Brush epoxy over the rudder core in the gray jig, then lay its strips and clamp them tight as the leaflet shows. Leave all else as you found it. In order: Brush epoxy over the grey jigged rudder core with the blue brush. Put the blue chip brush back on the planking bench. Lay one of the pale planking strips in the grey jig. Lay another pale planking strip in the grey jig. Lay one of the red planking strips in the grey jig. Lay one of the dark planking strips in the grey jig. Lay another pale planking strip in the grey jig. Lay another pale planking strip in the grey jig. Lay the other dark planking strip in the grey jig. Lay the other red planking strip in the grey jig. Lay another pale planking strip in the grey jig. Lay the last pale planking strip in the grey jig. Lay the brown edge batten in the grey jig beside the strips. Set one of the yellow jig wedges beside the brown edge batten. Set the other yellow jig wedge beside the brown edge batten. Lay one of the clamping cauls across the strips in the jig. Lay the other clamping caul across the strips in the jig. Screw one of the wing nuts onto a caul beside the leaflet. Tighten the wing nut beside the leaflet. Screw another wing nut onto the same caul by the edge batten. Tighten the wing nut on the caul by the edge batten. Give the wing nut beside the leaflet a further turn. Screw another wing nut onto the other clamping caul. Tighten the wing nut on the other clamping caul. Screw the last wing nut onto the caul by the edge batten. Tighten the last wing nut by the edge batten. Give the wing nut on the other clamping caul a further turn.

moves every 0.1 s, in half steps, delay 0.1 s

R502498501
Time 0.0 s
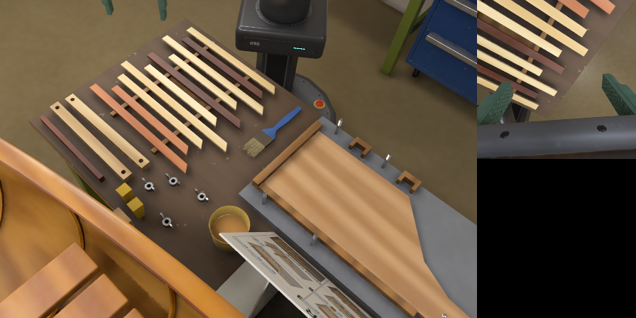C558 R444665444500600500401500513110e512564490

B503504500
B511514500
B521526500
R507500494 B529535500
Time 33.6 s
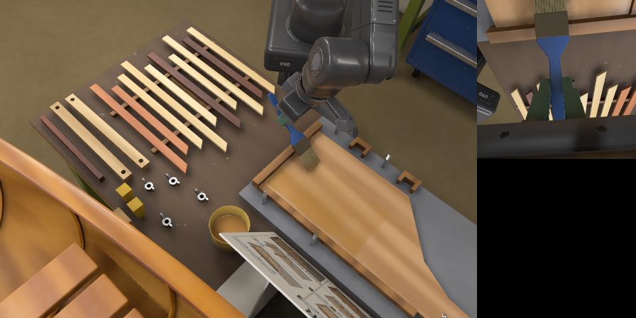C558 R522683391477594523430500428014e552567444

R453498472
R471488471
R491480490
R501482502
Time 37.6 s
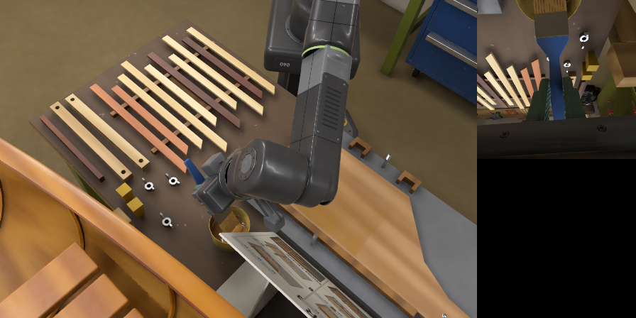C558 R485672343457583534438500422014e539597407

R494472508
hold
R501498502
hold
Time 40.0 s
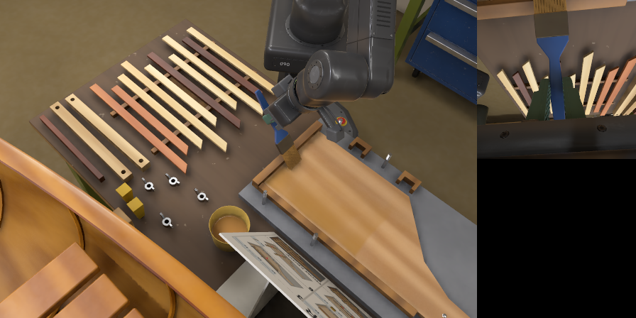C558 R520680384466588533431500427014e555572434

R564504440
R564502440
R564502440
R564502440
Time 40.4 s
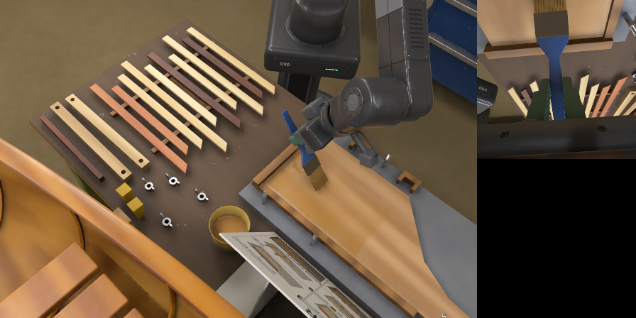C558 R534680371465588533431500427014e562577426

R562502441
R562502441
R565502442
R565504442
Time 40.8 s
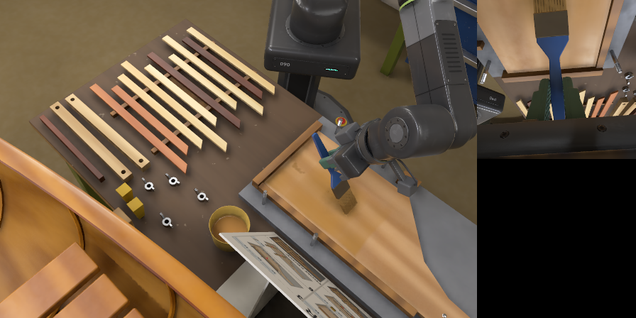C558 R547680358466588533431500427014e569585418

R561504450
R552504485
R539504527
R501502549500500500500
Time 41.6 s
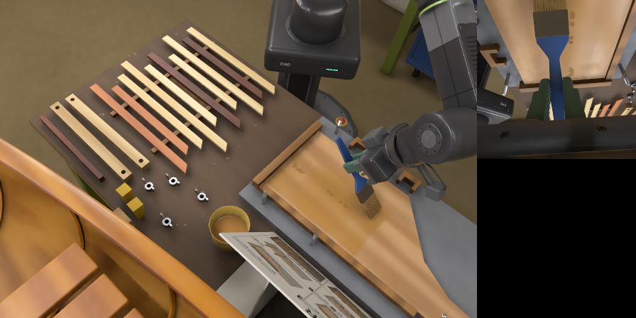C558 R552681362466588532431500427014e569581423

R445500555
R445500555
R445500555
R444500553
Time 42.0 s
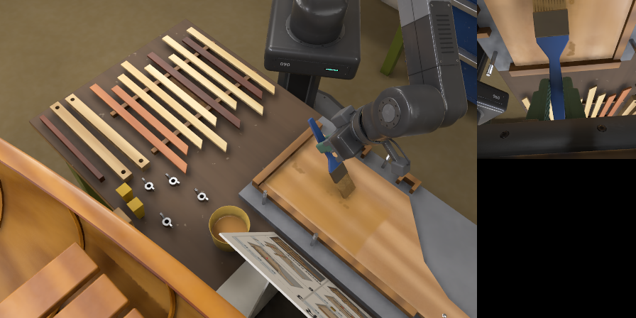C558 R540681373466588532431500427014e563575430

R444500553
R445500555
R445500555
R445500555
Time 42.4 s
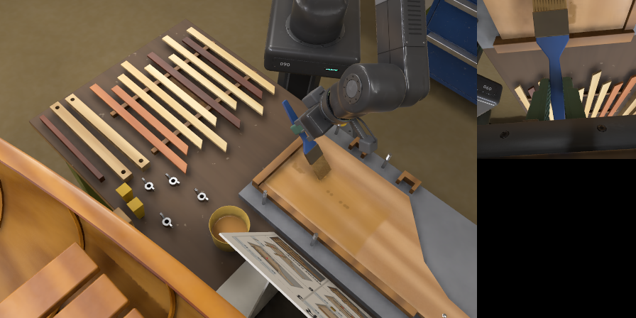C558 R528682385466588532431500428014e558570437

R449500549
R469500531
hold
hold
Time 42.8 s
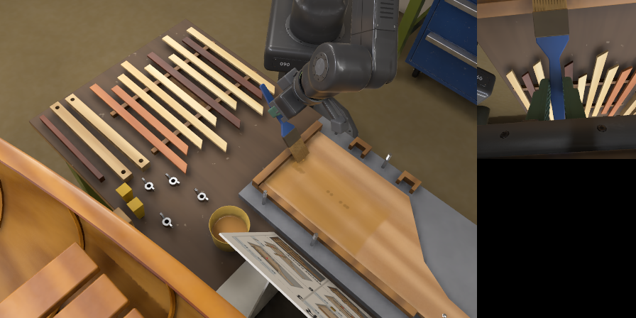C558 R520682393466588532431500427014e555568440

R501500502
R504500505
R522500527
R543502542
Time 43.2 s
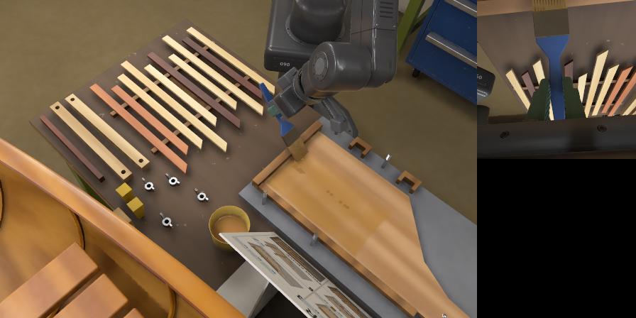C558 R521682394466588532431500428014e555567442

R556502514
R560502471
R560502446
R559502444
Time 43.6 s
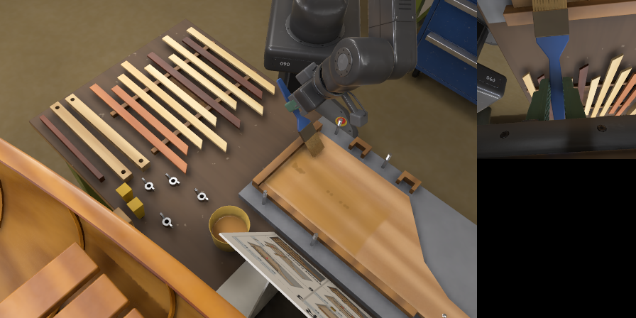C558 R532682393465588532431500427014e561569440

R559502444
R559502444
R559502444
R560502446
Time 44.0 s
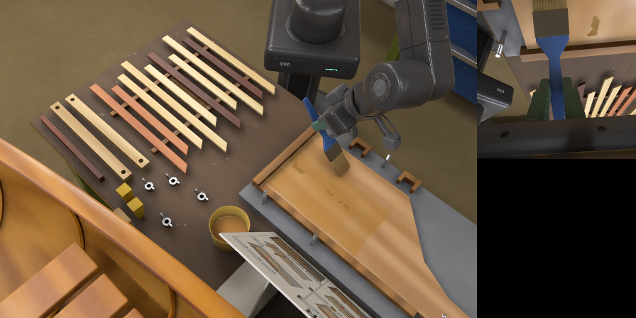C558 R545682381465588532431500427014e567573433

R560502446
R557502445
R557502445
R560502446
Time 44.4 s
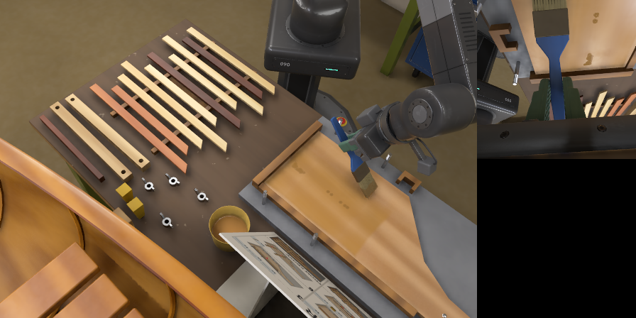C558 R558682369466588532431500427014e573580425

R560502446
R555502453
R535504499
R511504547
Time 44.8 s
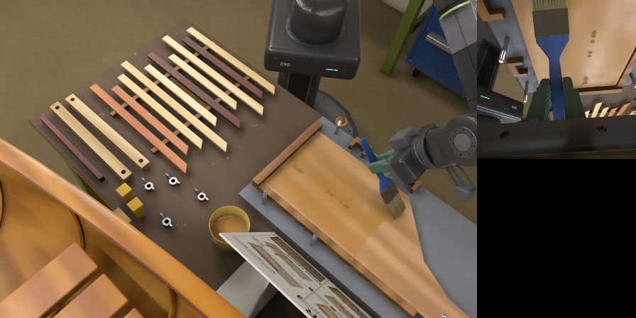C558 R570682358465588532431500427015e579585420

R481500566
R457498560
R444500553
R444500553
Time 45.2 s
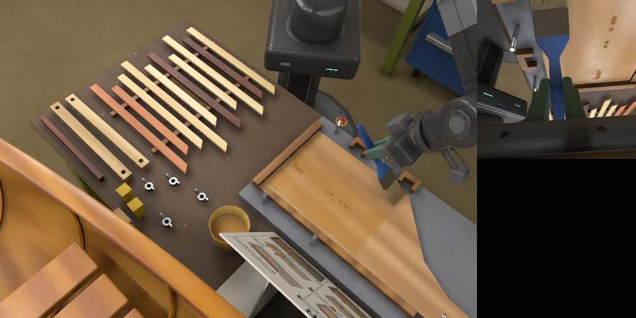C558 R565683371466588532431500427014e575578428

R444500553
R444500553
R445500555
R443500555
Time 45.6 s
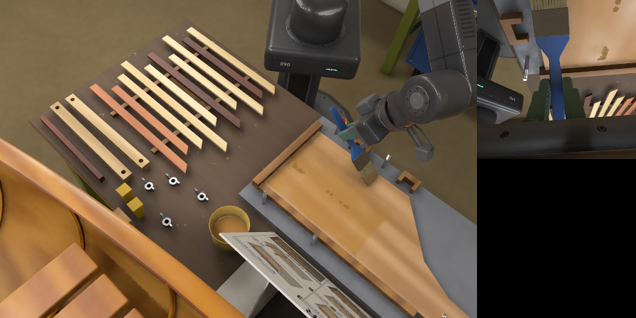C558 R553683382466588532431500427014e569572435

R445500555
R444500553
R444500553
R445500555
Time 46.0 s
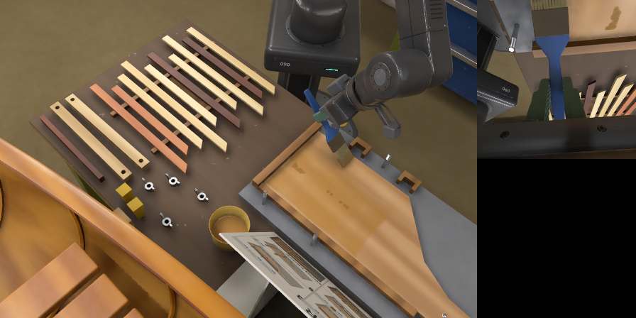C558 R541683393466588532431500427014e563568442

R445500555
R445500547
R449500510
R454498476
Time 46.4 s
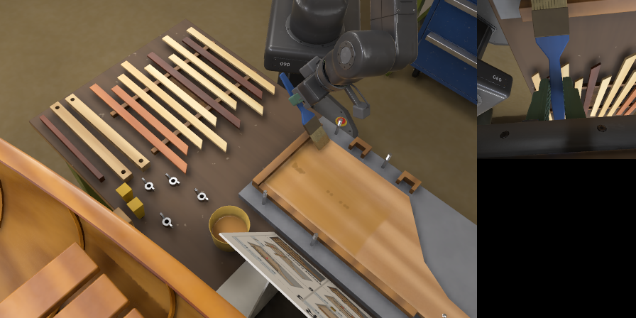C558 R529683403466588532431500428014e558566447

R472490473
R491480490501500502500
R501482502
hold
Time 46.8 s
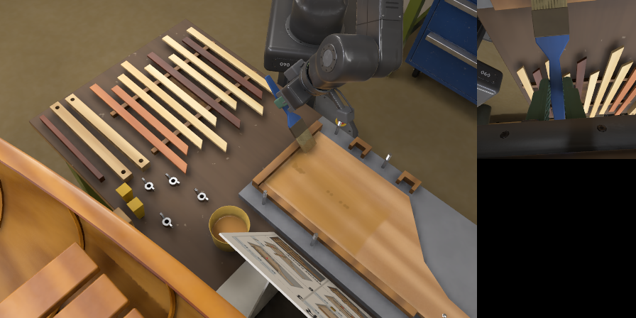C558 R524681399465588533431500427014e556566445

hold
hold
hold
hold
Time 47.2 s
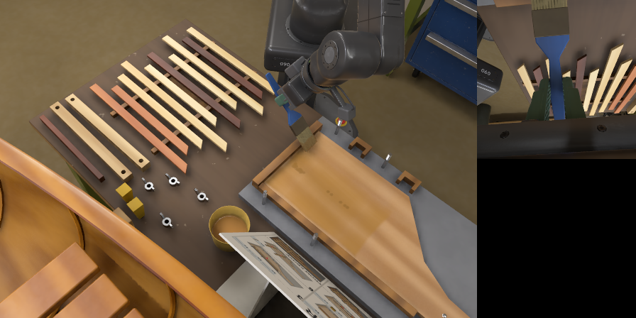C558 R524680399465588533431500427014e556566446

hold
hold
R487486485
R472470466
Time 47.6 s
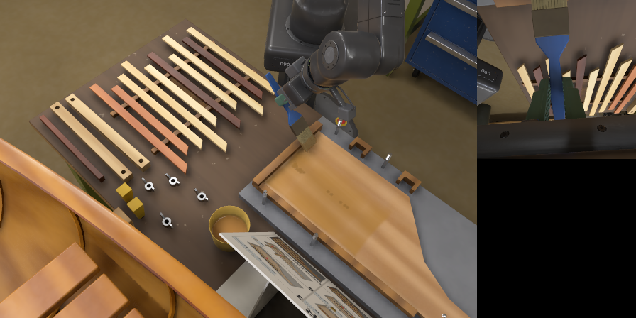C558 R524680399465588533431500427014e556566445

R459458449503498503500
R452452441506496507500
R446456434507496509500
R443462431507496510500
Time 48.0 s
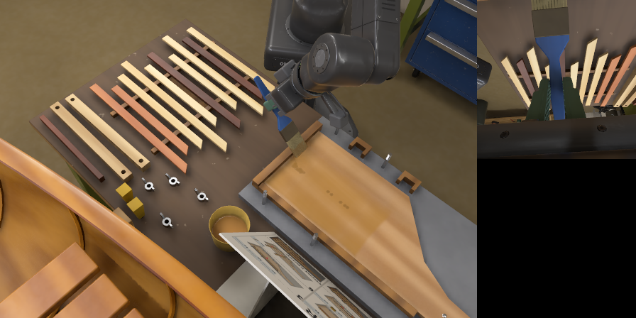C558 R514671387462586535432500426014e553569439

R443472429507496510500
R442482427507496509500
R440490425507496509500
R440494425507494510500
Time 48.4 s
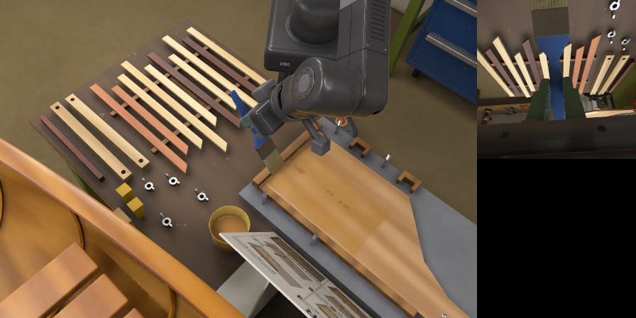C558 R502666370456581539434500425014e548578425

R440498425507494510500
R440500427507496509500
R446502432504496507500
R452506441502496506500
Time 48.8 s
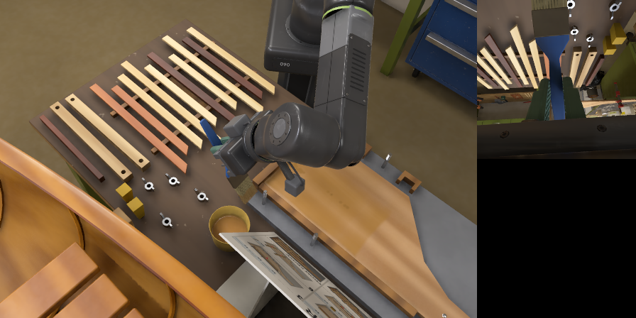C558 R488666354450576542437501423014e543592410

R467508457501498504500
R478508475
R491504490
hold
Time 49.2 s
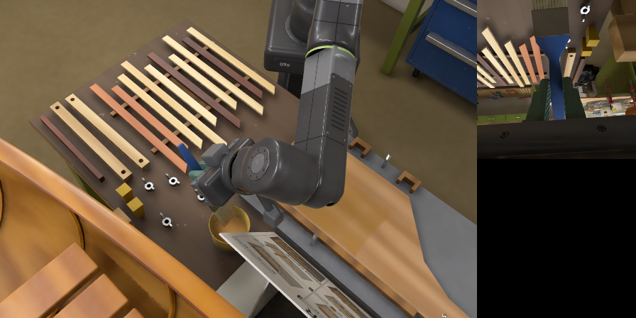C558 R482668345448574542437500422014e540599405

hold
hold
hold
R508520498503500503500
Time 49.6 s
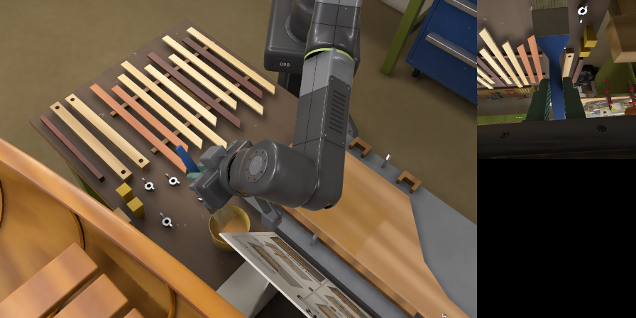C558 R482668345448574542438500422014e540599405

R514540492506500507500
R516548489
R512548492501500504500
R508550498501500502500
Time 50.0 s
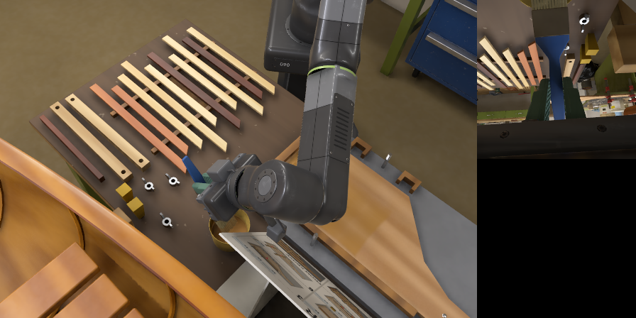C558 R484676343445571544438500422014e542605400

R504548501
R502528501
R501508502
hold
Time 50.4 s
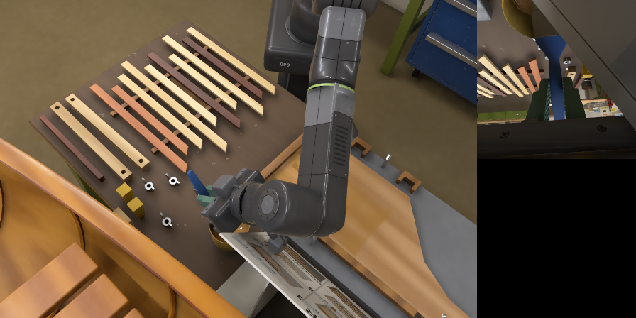C558 R485684343445571544438500422015e542608398

R501496502
R501478502
R499458502
R496448507
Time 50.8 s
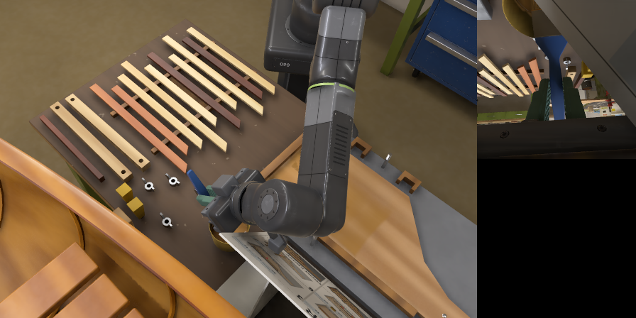C558 R485681343445571544438500422015e542606399

R494448508
R492448508
R491454511
R492472508
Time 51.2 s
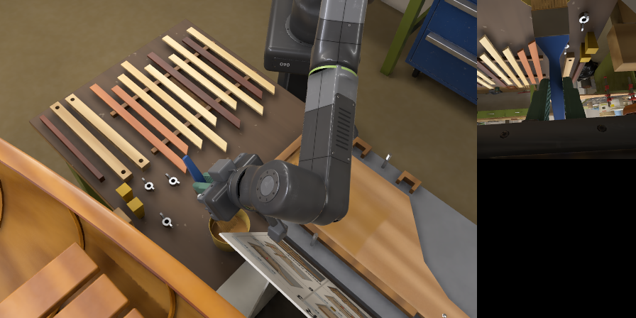C558 R483670344445571544438500422014e541602403

R497488505
hold
hold
R516492520
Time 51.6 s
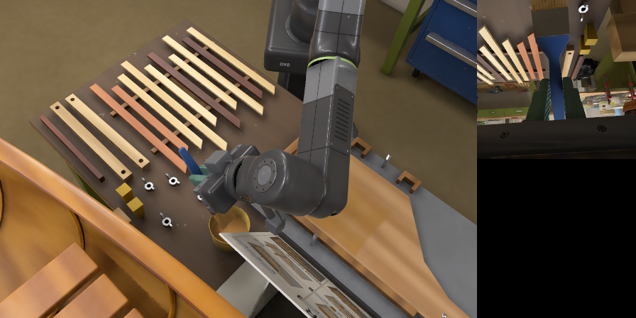C558 R483668345445571544438500422014e541601403

R532486541
R548484561498502499500
R558490573497504497500
R563494578499504496500
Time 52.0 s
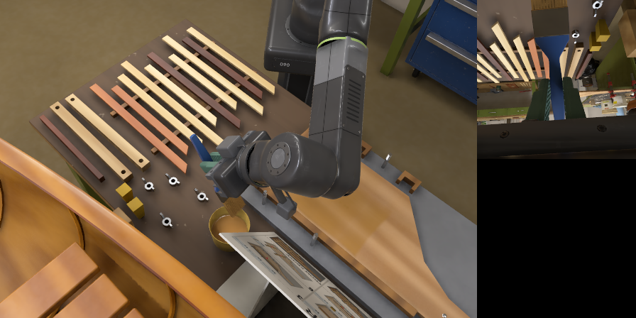C558 R490666354445572544437499422014e546589413

R563498578499504496500
R563500578497506497500
R563502578497506497500
R561506578499504496500
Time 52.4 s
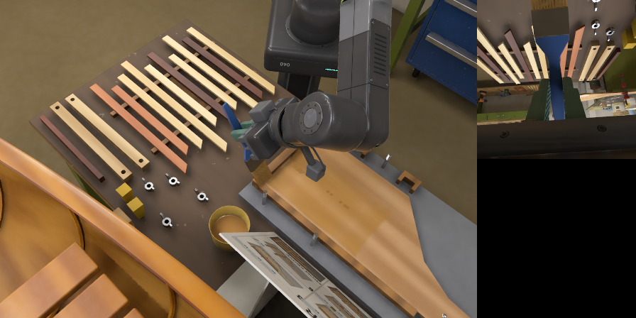C558 R504666371448574544435499424014e552577425

R561512576498504494500
R560520575496506495500
R558530573497506497500
R551536565
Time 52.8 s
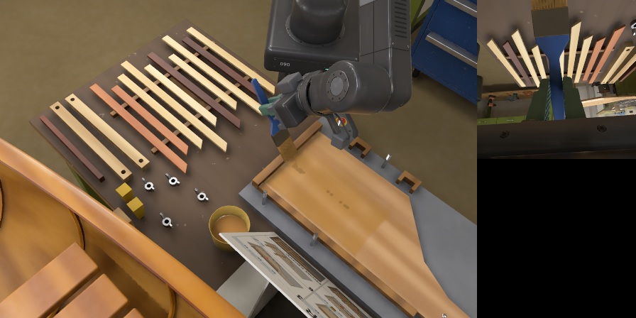C558 R517670388452576544432499426014e557571436

R544536554499502498500
R532528539499502498500
R518520526
R508516514
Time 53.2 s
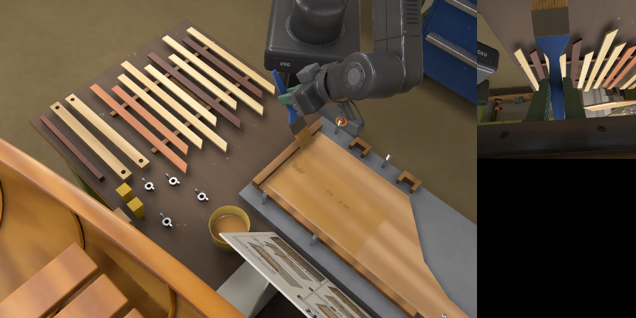C558 R526677398453576544431500427014e560570439

R504514505
R501510502
hold
R498502501500500500500
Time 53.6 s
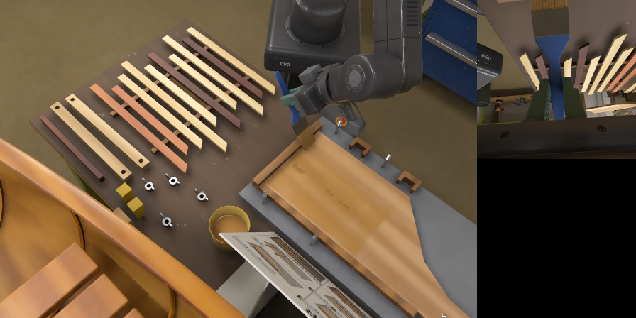C558 R526679399453577544431500428014e561570438

hold
hold
R499506502
R503508497
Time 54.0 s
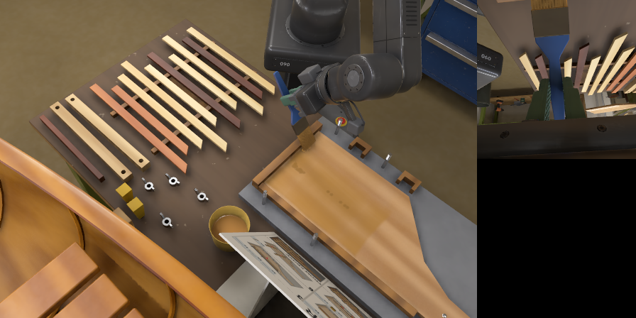C558 R526679399454577544431500428014e561570438

R527508476
R551504452
R562504441
R562504439
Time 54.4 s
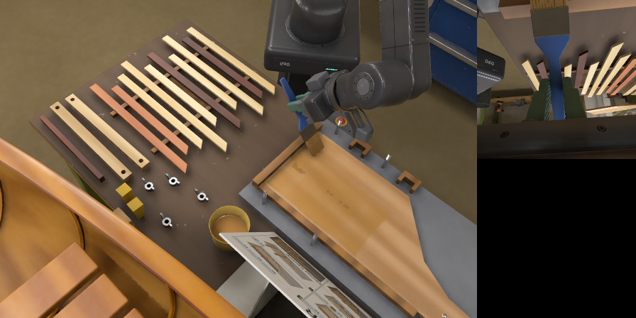C558 R534680392453577544431500427014e565574432

R562504441
R564502440
R564502440
R562502441
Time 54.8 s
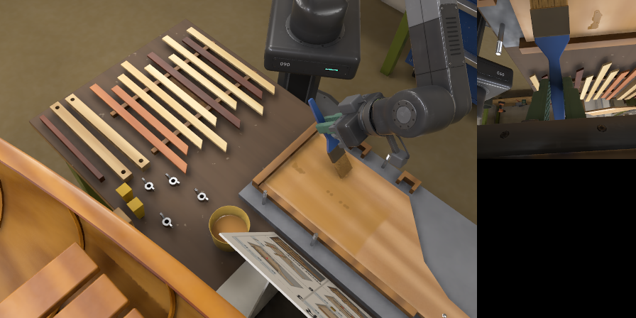C558 R547681379453577544431500427014e572580425

R563502443
R563502443
R563502443
R560502448
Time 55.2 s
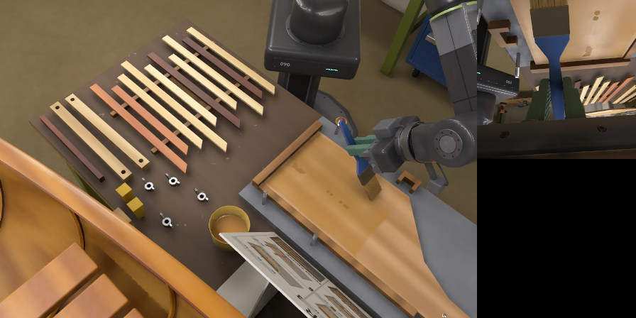C558 R561681366453577544431500427014e579589417

R550504484
R534504524
R499500548
R463500554
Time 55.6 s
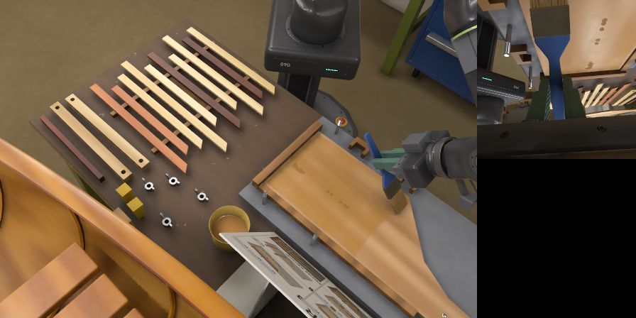C558 R570681365453577544431499427014e583588418

R442500554
R442500554
R445498555
R444498553
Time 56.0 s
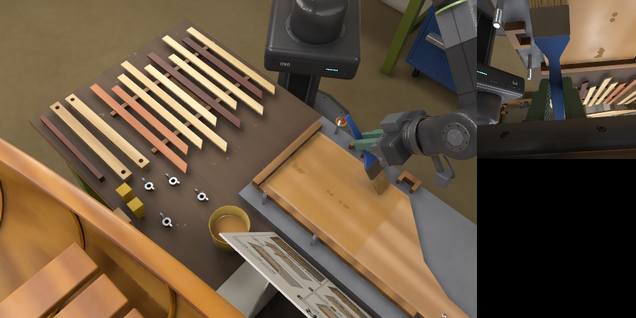C558 R559682376454577544431500428014e576581425

R444500553
R444500553
R444500553
R446500552
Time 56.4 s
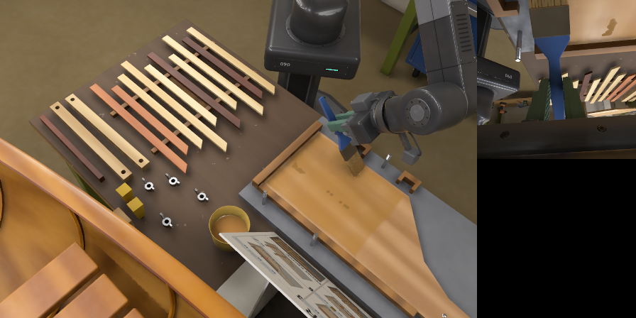C558 R547682387454577544431500427014e570575431

R447500554
R445500555
R444500553
R445500547
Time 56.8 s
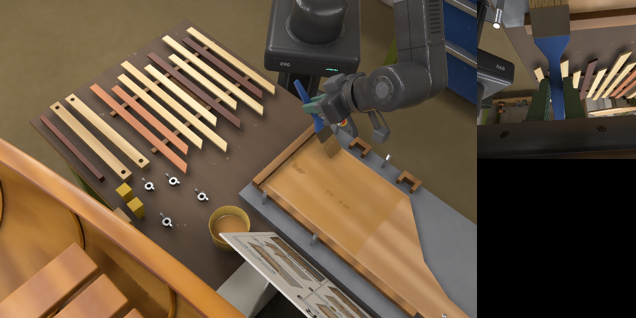C558 R535682399454577544431500428014e564570437

R447500511
R454498476
R474488474
R491478490
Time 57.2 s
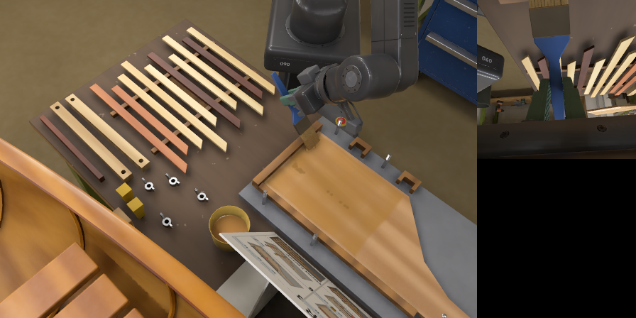C558 R525682399454577544431500428014e560571436

R500482500
hold
hold
hold
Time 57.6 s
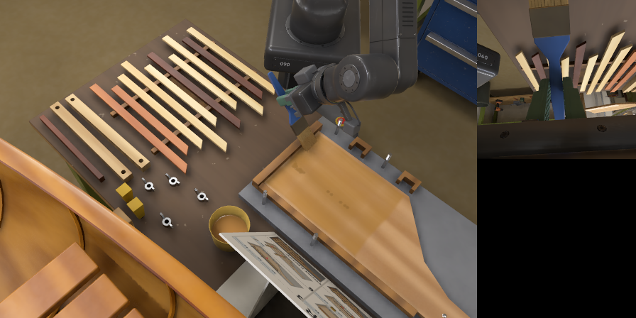C558 R524679398453577544431500427014e560570437

R489490489503500503500
R476482473506500507500
R466486462509500510500
R463494458510500512500
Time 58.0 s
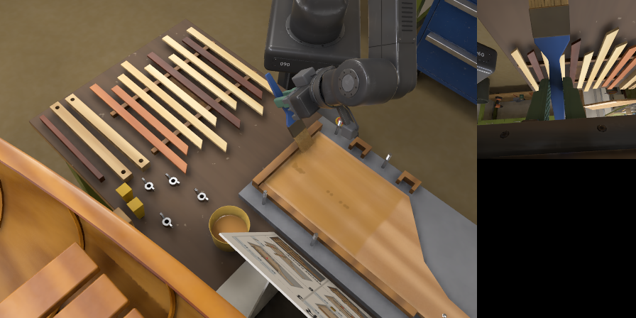C558 R521677394451574547431500428014e559573433

R470502467507500509500
R480508481504500505500
R492512494
R499514498
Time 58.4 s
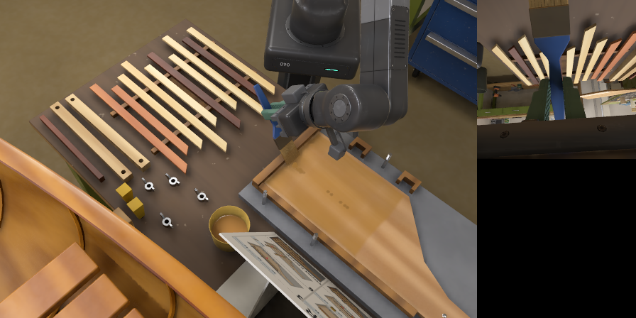C558 R515678388447568550431500428014e557577426

R501512502
R502510499
R518508484
R536504467
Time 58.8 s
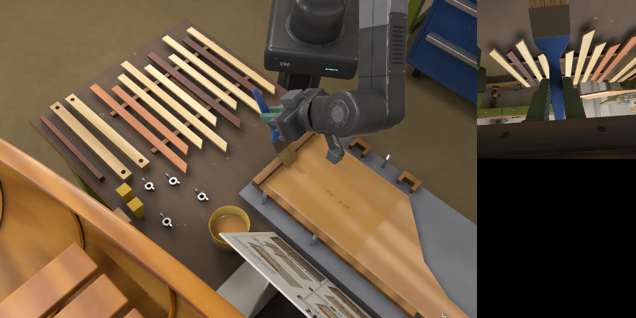C558 R516680387447569550431500428015e558579424

R547502460
R547502460
R547502460
R544502458
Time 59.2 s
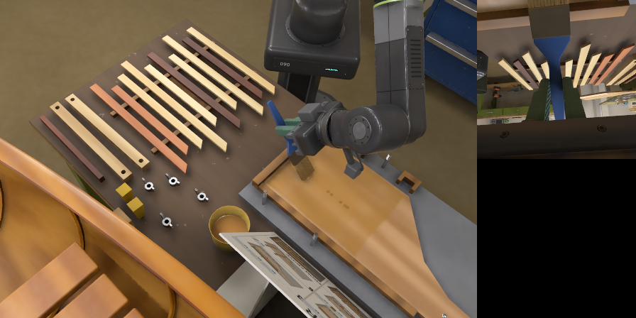C558 R525681378447569550431500428014e563583419

R544502458
R547502460
R547502460
R544502458
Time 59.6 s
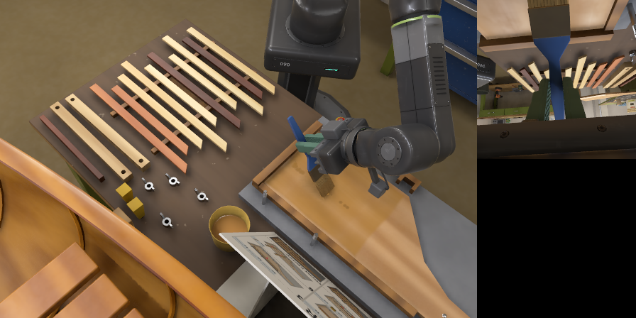C558 R535681369447569550431500428014e568588414

R544502458
R546502464
R542502494
R539502527
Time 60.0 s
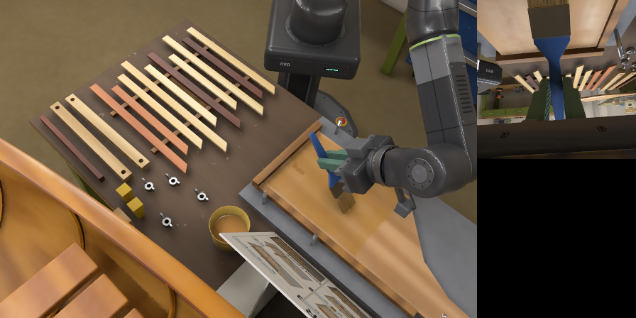C558 R545681361447569550431499428015e573593411

R537498544
R538498546
R537500542
R530500541
